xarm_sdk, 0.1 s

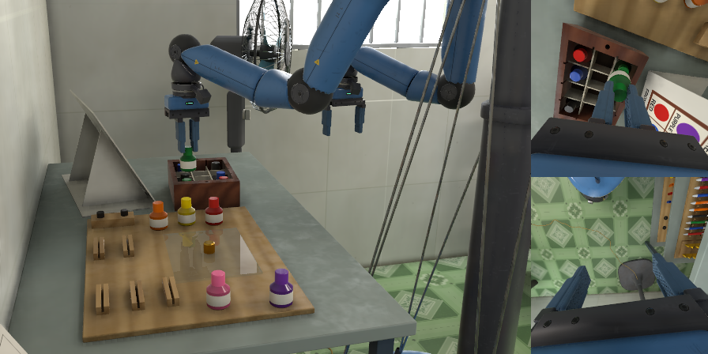R 390 -216 120, 0 0 -100, 54 84 0, 94. L 551 266 143, -1 1 -100, 54 84 0, 20. Base. Camera -396 1317 496, 54 -79 -29, -82 -57 1
right.set_servo_cartesian([390.3, -216.2, 120.0, 179.9, 0.1, 147.3])
right.set_gripper_position(850)
left.set_servo_cartesian([551.1, 265.9, 143.1, 179.8, -0.5, 147.1])
left.set_gripper_position(184)
base.move(0.0, 0.0, 0.0)

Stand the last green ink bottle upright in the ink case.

right.set_servo_cartesian([390.4, -216.0, 120.1, 179.9, 0.1, 147.3])
left.set_servo_cartesian([577.7, 221.4, 144.8, 180.2, 0.1, 142.6])
left.set_gripper_position(4)
base.move(0.0, 0.1, 0.0)
